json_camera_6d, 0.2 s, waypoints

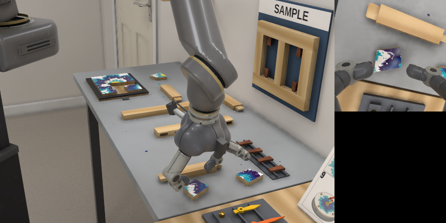R 66 143 889, -3 77 64, 79 -37 49, 49, tips 0 -37 159, 30 122 159, 0 35 161, -30 125 157. Base. Camera 1355, 0 -92 -40
{"arm": {"position": [0.066, 0.143, 0.889], "rotation": [-0.613, -0.518, 0.596, 0.789, -0.374, 0.487], "gripper": 0.049, "thumb": [0.000, -0.037, 0.159], "index": [0.030, 0.122, 0.159], "middle": [0.000, 0.035, 0.161], "ring": [-0.030, 0.125, 0.157]}, "base": [0.000, 0.000, 0.000]}

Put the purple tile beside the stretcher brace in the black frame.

{"arm": {"position": [0.066, 0.153, 0.899], "rotation": [-0.614, -0.517, 0.597, 0.789, -0.375, 0.487], "gripper": 0.048, "thumb": [0.000, -0.037, 0.159], "index": [0.030, 0.126, 0.156], "middle": [0.000, 0.034, 0.161], "ring": [-0.030, 0.125, 0.157]}, "base": [0.000, 0.000, 0.000]}
